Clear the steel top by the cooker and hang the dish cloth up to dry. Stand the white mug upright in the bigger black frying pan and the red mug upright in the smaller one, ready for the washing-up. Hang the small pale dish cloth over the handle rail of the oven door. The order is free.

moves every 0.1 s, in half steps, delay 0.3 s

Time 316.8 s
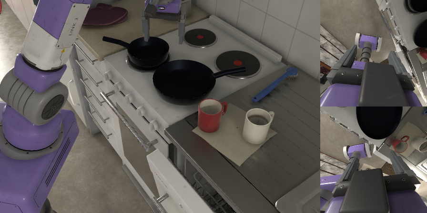C544 R498638467500600500598500479094e463553406 L413628496500600500598500479094e355555451

hold
R501502498
R504506495503504499500
R509512491503508497500
R516520485506512496500
R523528480510516493500
R528538473512520492500
R529542470513522491500
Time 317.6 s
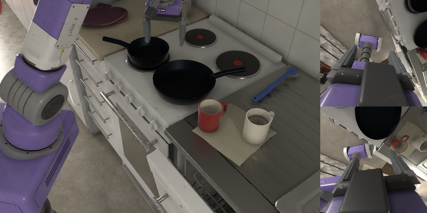C544 R499639466501600501597499476094e462553406 L413628496500600500598500480094e355555451

R532542469514524489500
R532542469514524489500
R530542468513524491500
R532542469513526491500
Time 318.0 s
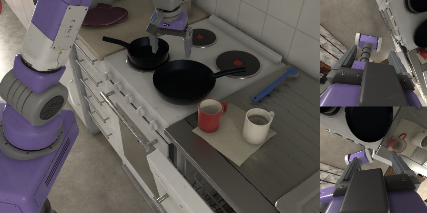C544 R505647460507599509593497463094e462552402 L413628496500600500598500480094e355555451

R534544469515526491500
R532542469515524491500
R533540467514524489500
R531540466514524489500
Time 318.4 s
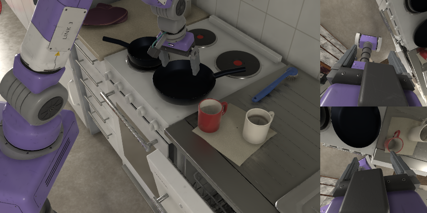C544 R512656454517597517584494446094e463552400 L413628496500600500598500480094e355555451

R528542467513524491500
R531540466513524491500
R534540465513524491500
R530534468510520492500
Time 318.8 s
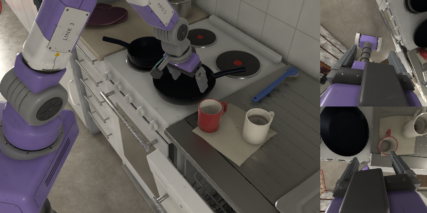C544 R519665447528593523572496431094e466554401 L413628496500600500598500480094e355555451

R524528476510518493500
R518520484507514494500
R511514490504508495500
R505506494
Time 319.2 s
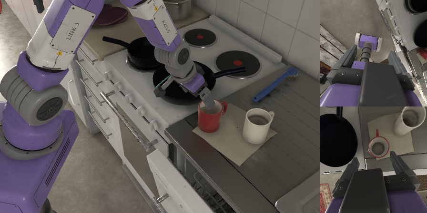C544 R525674439538589526559498419094e470557405 L413628496500600500598500480094e355555451

hold
R500500500
hold
hold
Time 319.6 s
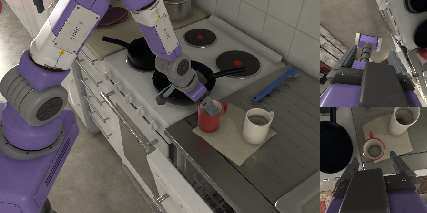C544 R528677437542587527553500415094e472559407 L413628496500600500598500480094e355555451

R502504501
R504508502
R506518505
R514526509
R518536508
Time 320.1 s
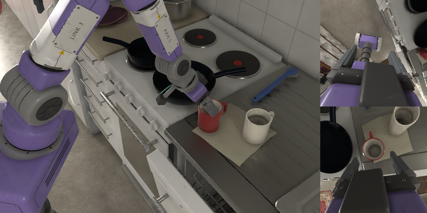C544 R528677437542587527553500415094e472560407 L413628496500600500598500480094e355555451

R519542511
R521544512
R523542513
R521540512
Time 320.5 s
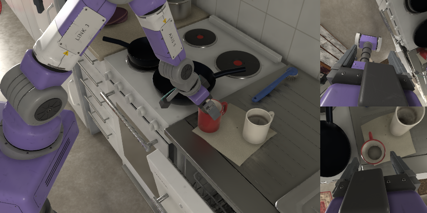C544 R531683438542587527553500415094e476564411 L413628496500600500598500480094e355555451

R518536513
R514528509
R509518504
R505508503
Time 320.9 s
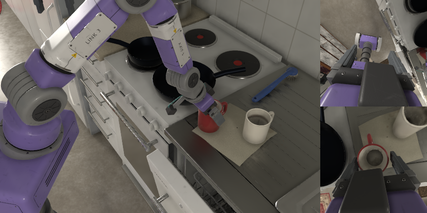C544 R535692441542587527554500416094e483572416 L413628496500600500598500480094e355555451

hold
R500500500
hold
R500500500500502500491
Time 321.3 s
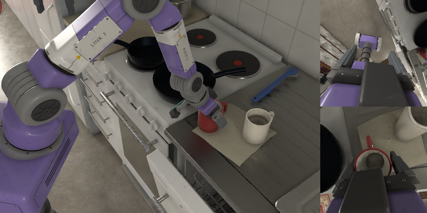C544 R538696442542587527553500415094e485577418 L413628496500600500598500480094e355555451

hold
hold
R500500500500498500491
hold
R501500498500500500491
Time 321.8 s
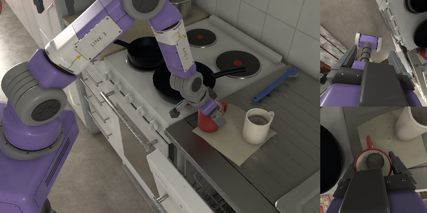C544 R538696442542587526553500415085e485577418 L413628496500600500598500480094e355555451

hold
hold
hold
hold
hold
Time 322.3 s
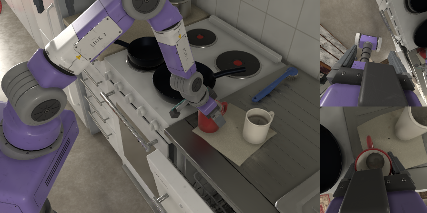C544 R538696442542587526553500415080e485577418 L413628496500600500598500480094e355555451

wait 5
R500494500
R500486500
R499474502
R499464502
R499446502
R496436505
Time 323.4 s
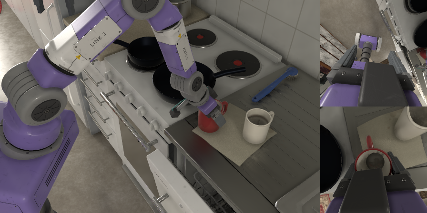C544 R538695442542587526553500415080e485576417 L413628496500600500598500480094e355555451

R489434519500498500500
R481438535500496500500
R475452550500494500500
R471466559500492500500
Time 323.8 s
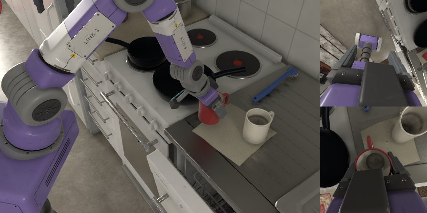C544 R538685443542587526553500415080e480568413 L413628496500600500598500480094e355555451

R467480566500492500500
R466490570501490498500
R465494572501488498500
R465494572500488500500
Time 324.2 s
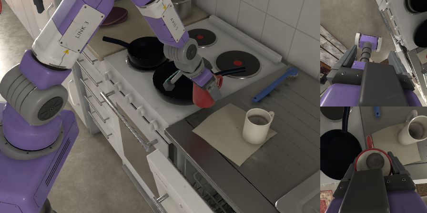C544 R532675453541587528557500418080e472562414 L413628496500600500598500480094e355555451

R464494569500488500500
R463496567502488501500
R461498566502488501500
R460498567500488500500
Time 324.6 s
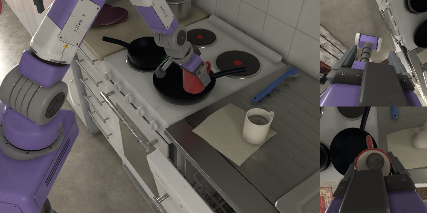C544 R525673468539587531563500422080e467562422 L413628496500600500598500480094e355555451

R462496568500488500500
R464496569500488500500
R463496571500488500500
R462496573501488498500
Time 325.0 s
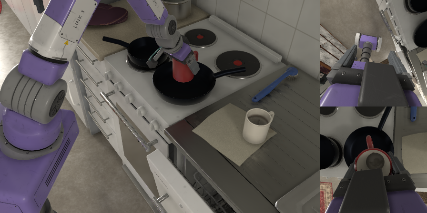C544 R518673481536587535569500428080e463563429 L413628496500600500598500480094e355555451

R462498573501488498500
R464500574500488500500
R465498572502488501500
R463498571502488501500
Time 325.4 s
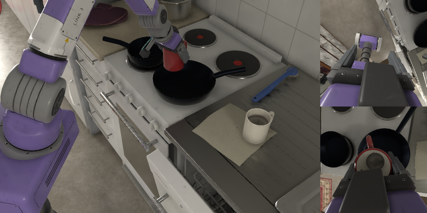C544 R509672498533587538576500435080e459565437 L413628496500600500598500480094e355555451

R463498571500490500500
R463500571500490500500
R462502573500488500500
R464502569501488498500
